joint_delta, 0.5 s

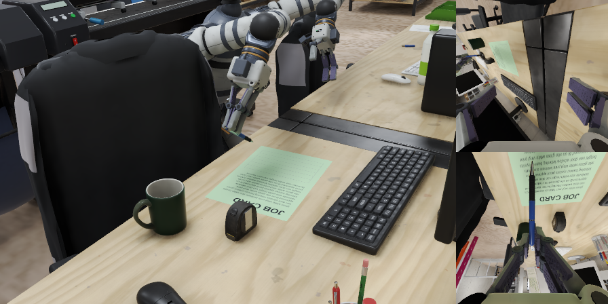R joints 128 -17 -92 85 59 -64 24, 429 -537 173, -1 -61 -79, 100 -2 0, 9. L joints 136 43 77 122 -82 -37 82, 403 -16 142, 28 -69 -67, 12 71 -69, 120. Torso joints 389. Camera 982 -1301 594, -53 71 -46, 81 58 -4

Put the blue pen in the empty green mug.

R355571426540555831481491 L497499498498499502499500 T501
